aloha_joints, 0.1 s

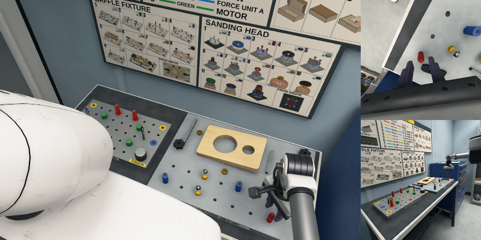R joints 104 94 -91 118 -86 87 -122, 545 -306 87, 0 0 -100, 70 71 0, 34. Torso joints 555. Base. Camera 97 -208 887, 62 27 -74, 39 -92 0
[1.818, 1.648, -1.587, 2.059, -1.509, 1.518, -2.121, 0.31, 0.555, 0.000, 0.000, 0.000]

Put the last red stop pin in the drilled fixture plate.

[1.816, 1.640, -1.601, 2.056, -1.523, 1.508, -2.122, 0.31, 0.555, 0.000, 0.000, 0.000]
